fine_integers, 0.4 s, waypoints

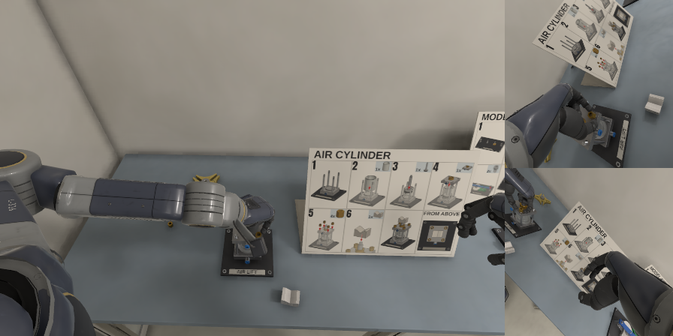R 402 -293 290, 0 0 -100, 87 50 0, 34, tips 15 22 125, 23 71 125, 6 71 125, -10 41 66, -21 39 60. L 412 88 130, 0 0 -100, -85 53 1, 9, tips 15 -30 124, 15 -65 125, 7 -44 68, -10 -41 61, -21 -40 56. Base. Head 15 45. Camera 111 21 667, 68 18 -71, 26 -97 0
40205,-29259,29029,-15702,-27167,36,3424,1504,2196,12461,2335,7106,12535,603,7134,12490,-975,4062,6617,-2146,3892,5977,41248,8788,12996,15201,-27458,-64,926,1463,-2995,12364,1529,-6479,12506,672,-4364,6769,-988,-4058,6108,-2144,-3965,5578,0,0,0,2626,7867

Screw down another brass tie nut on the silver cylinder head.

40252,-29254,29007,-15703,-27168,43,3409,1517,2196,12463,2429,7113,12535,600,7137,12487,-978,4067,6549,-2127,3892,5979,41441,8840,12996,24794,-19277,20,1006,1464,-2967,12368,1494,-6409,12500,573,-4346,7340,-977,-4057,6413,-2145,-3950,5935,2,-18,-1,2626,7842
